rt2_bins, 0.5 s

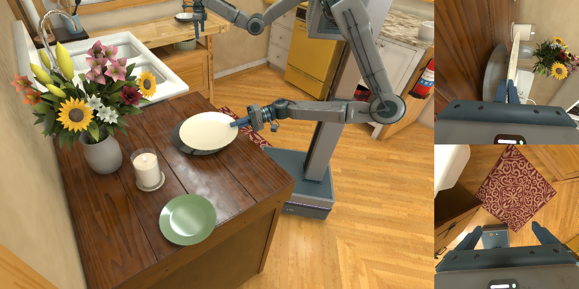R 725 -239 1084, 0 0 -100, 0 -100 0, 110. L 393 478 984, 88 39 -26, 25 10 96, 4. Camera 277 1290 1646, 16 -71 -68, -98 -22 -1

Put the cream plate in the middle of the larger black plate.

0 128 128 128 128 128 128 0 147 120 106 117 154 105 255
